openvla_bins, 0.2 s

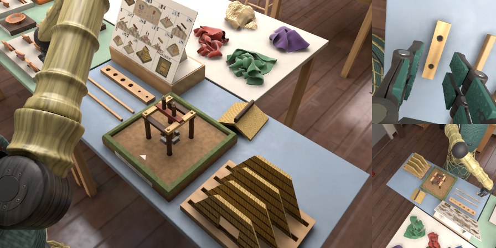R -510 -154 1328, 0 70 71, 74 -47 47, 38. Base. Camera 877, 0 -70 -72

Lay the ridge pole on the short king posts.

126 128 130 128 128 128 85 128 128 128
